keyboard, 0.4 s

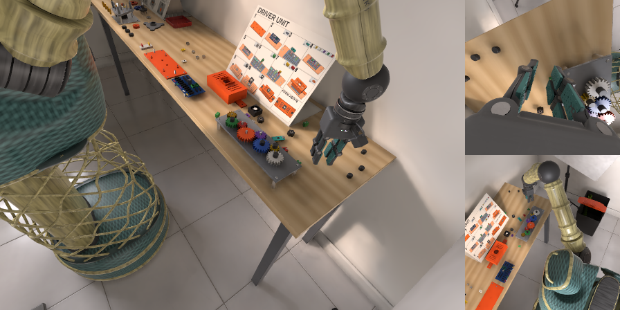R 289 475 432, -1 100 0, -100 -1 3, 28. Base. Camera 568, 5 75 66, 100 -7 0

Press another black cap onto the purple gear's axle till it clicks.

> d82 f23 s16 z3
